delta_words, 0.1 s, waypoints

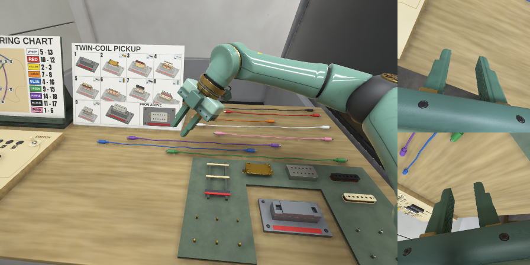R -50 299 432, -58 81 -10, 68 40 -61, 27. L -350 192 212, -5 82 57, 100 0 9, 33. Base. Head -30 36. Camera 417, 0 59 81, 100 0 0

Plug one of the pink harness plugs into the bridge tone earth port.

R right 19 down 10 away 27 tipnear 8 cw 10 tipleft 4 L right 0 tipaway 0 B500500500 E500501
